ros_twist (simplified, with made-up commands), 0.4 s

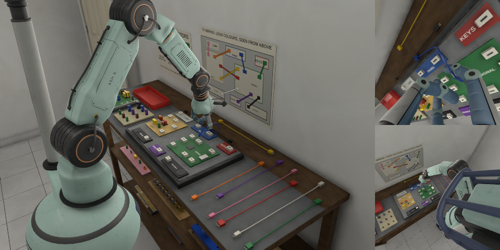R 524 157 117, 26 21 -94, -93 -21 -30, 34, tips 0 29 102, 20 12 146, -20 11 146. Base. Camera -118 -802 758, 43 76 -49, 84 -53 -8

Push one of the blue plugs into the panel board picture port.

twist: {linear: {x: 0.063, y: -0.078, z: 0.017}, angular: {x: -0.12, y: 0.03, z: 0.91}}
gripper: {position: 0.034}
thumb: {thumb_x: 0.000, thumb_y: 0.000, thumb_z: 0.000}
index: {index_x: 0.000, index_y: 0.000, index_z: 0.000}
middle: {middle_x: 0.000, middle_y: 0.000, middle_z: 0.000}
cmd_vel: {linear: {x: 0.000, y: 0.000}, angular: {z: 0.000}}
